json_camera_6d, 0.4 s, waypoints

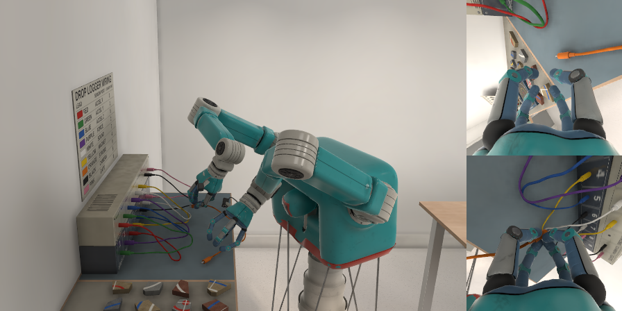R -118 148 1366, -51 75 41, -31 -61 73, 7, tips 0 -14 121, 6 0 116, 0 6 117, -12 0 121. L -45 238 1198, -65 72 -23, -2 28 96, 28, tips 0 21 123, 21 0 123, 0 -21 123, -21 0 123. Base. Camera 650, 2 -96 -29
{"right": {"position": [-0.118, 0.148, 1.366], "rotation": [-0.800, -0.244, -0.548, -0.313, -0.610, 0.728], "gripper": 0.007, "thumb": [0.000, -0.014, 0.121], "index": [0.006, 0.000, 0.116], "middle": [0.000, 0.006, 0.117], "ring": [-0.012, 0.000, 0.121]}, "left": {"position": [-0.045, 0.238, 1.198], "rotation": [-0.759, -0.630, 0.166, -0.024, 0.281, 0.959], "gripper": 0.028, "thumb": [0.000, 0.021, 0.123], "index": [0.021, 0.000, 0.123], "middle": [0.000, -0.021, 0.123], "ring": [-0.021, 0.000, 0.123]}, "base": [0.000, 0.000, 0.000]}

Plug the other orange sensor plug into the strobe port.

{"right": {"position": [-0.118, 0.149, 1.366], "rotation": [-0.800, -0.244, -0.549, -0.313, -0.610, 0.728], "gripper": 0.000, "thumb": [0.000, -0.004, 0.116], "index": [-0.002, 0.000, 0.112], "middle": [0.000, -0.002, 0.112], "ring": [0.005, 0.000, 0.110]}, "left": {"position": [-0.066, 0.268, 1.204], "rotation": [-0.816, -0.578, -0.001, -0.202, 0.283, 0.938], "gripper": 0.038, "thumb": [0.000, 0.026, 0.123], "index": [0.026, 0.000, 0.123], "middle": [0.000, -0.026, 0.123], "ring": [-0.025, 0.000, 0.123]}, "base": [0.000, 0.000, 0.000]}
